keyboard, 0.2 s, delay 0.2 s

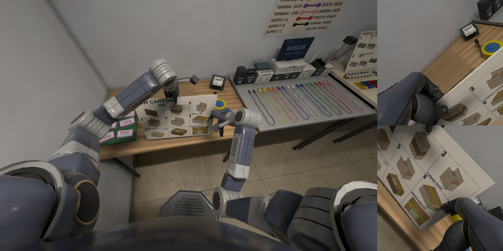R 146 562 374, -1 100 3, -40 -4 92, 96, tips 15 -12 123, 21 106 124, 4 106 125, -13 107 122, -28 104 102. L -64 452 459, 0 100 -5, 0 -5 -100, 0, tips 15 -35 124, 22 -48 125, 3 -47 124, -13 -46 122, -27 -49 110. Base. Head 3 56. Camera 1529, 0 83 56, 100 0 0

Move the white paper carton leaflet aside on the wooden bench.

L> a31 r15 s1 q1 thumb 0 -1 -1 middle -1 1 -1
